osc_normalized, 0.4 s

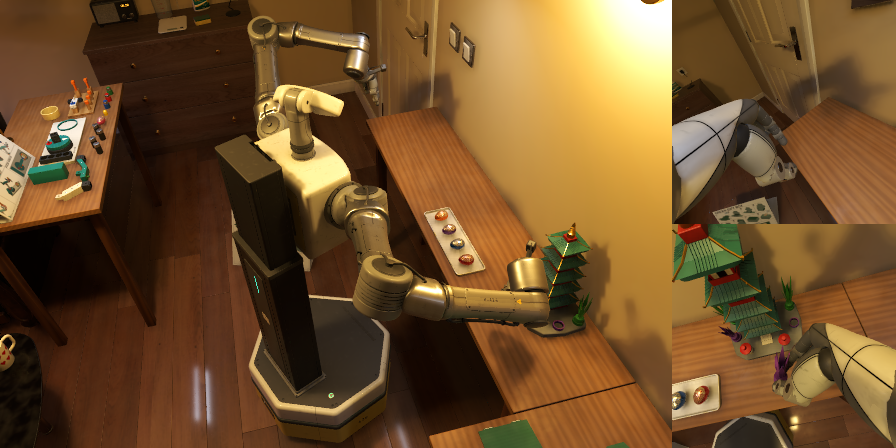R 281 -580 924, 8 71 -70, 52 -63 -58, 6, tips 16 35 133, 17 66 135, 7 48 68, -11 47 60. L 564 319 1002, 20 -16 -97, -62 -78 0, 18, tips 15 -27 134, 17 -75 135, 7 -47 80, -11 -43 71. Base. Camera -511 -1066 1995, 38 63 -68, 81 -58 -8

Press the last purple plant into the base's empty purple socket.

[0.249, -0.410, -0.230, -0.273, -0.215, -0.002, 1.00, -0.006, 0.000, 0.000, 0.000, 0.000, 0.000, 0.000, 0.000, 0.000, 0.000, 0.000, 0.000, 0.000, 0.000, 0.000, 0.000, 0.000, 0.000, 0.65, 0.000, 0.000, 0.000, 0.000, 0.000, 0.000, 0.000, 0.000, 0.000, 0.000, 0.000, 0.000, 0.000, 0.000, 0.000]
